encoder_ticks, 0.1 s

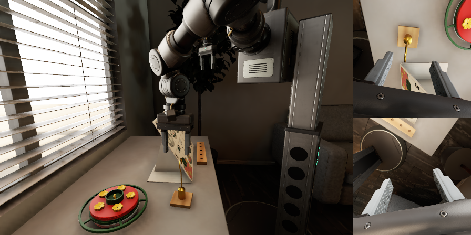R joints 131 -2 -99 107 -67 36 122, 387 27 496, 0 0 -100, 99 -15 0, 70. L joints 85 112 -114 128 -66 -16 37, 158 561 194, 0 1 -100, 91 40 0, 64. Torso joints 793. Base. Camera -202 927 410, 68 -70 -20, -72 -69 -3
3541,2026,925,3264,1288,2461,3436,70,3016,3321,755,3507,1295,1868,2464,64,793,0,0,2048

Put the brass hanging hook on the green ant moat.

3540,2026,924,3265,1289,2461,3436,70,3012,3315,712,3518,1331,1842,2489,64,793,0,0,2048
